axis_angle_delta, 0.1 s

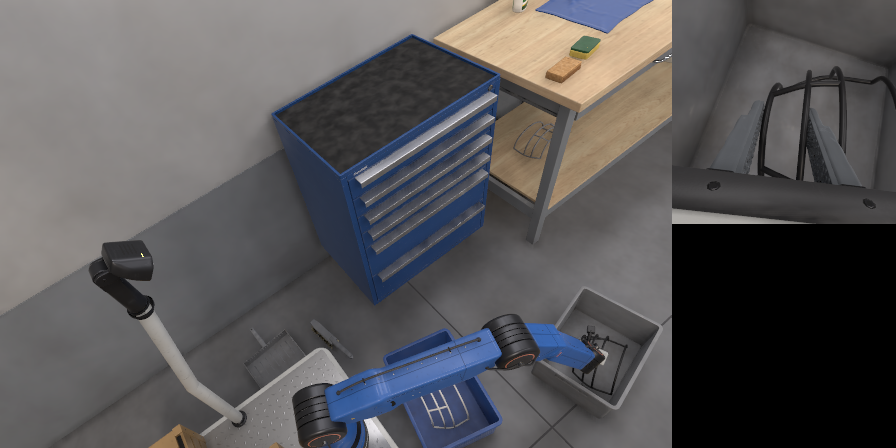R 1257 -326 105, 56 19 -80, 35 -93 3, 45. Camera 336 -514 1855, 23 61 -76, 81 -55 -20

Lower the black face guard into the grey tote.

position: 0.3 0.0 0.1; rotation: 0.93 0.37 0.00 4.0; gripper: 3.5
